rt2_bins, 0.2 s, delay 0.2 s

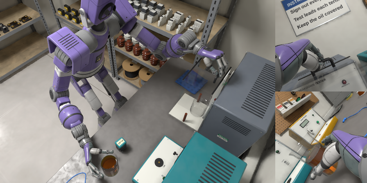R 474 -411 884, 93 34 -14, 34 -94 0, 96, tips 15 -12 123, 21 106 124, 4 106 125, -13 107 122. L 696 127 1193, 71 -23 -67, -69 0 -73, 0, tips 16 -41 123, 22 -53 124, 4 -49 123, -12 -50 120. Camera 781 -561 1845, -38 48 -79, 79 62 0

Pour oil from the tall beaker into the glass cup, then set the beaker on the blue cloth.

0 129 128 128 128 128 128 0 128 128 128 128 128 128 128 128 128 128 128 128 128 128 128 128 128 128 255 128 128 128 128 128 128 128 128 128 128 128 128
